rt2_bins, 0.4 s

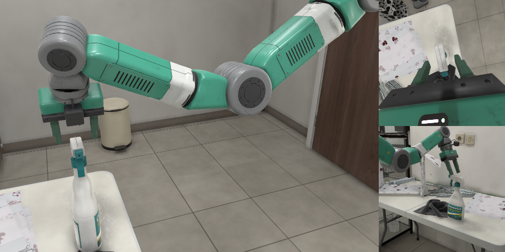R 399 -484 1031, -30 -30 -91, -70 71 0, 60. Base. Camera 907 6 1351, -83 -38 -41, -41 91 0

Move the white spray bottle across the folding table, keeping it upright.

0 122 121 108 128 128 129 116 128 128 128
